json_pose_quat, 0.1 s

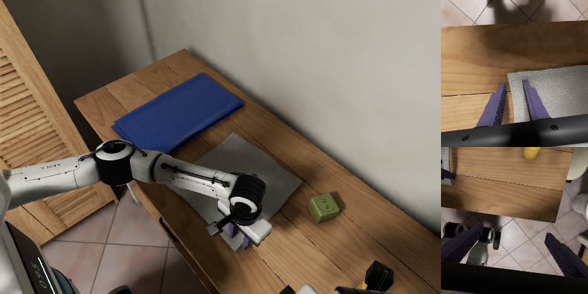R 407 -331 233, 0 0 -100, 0 -100 0, 128. L 511 -61 19, 0 5 -100, -9 99 5, 34. Camera 280 -288 813, 39 49 -78, 77 -64 -2
{"right": {"position": [0.407, -0.331, 0.233], "rotation": [0.000, -1.000, 0.000, 0.000], "gripper": 0.128}, "left": {"position": [0.511, -0.061, 0.019], "rotation": [0.000, 0.047, -0.999, -0.027], "gripper": 0.034}}

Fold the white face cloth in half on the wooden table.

{"right": {"position": [0.406, -0.332, 0.233]}, "left": {"position": [0.511, -0.061, 0.018], "rotation": [0.000, 0.047, -0.999, -0.026]}}
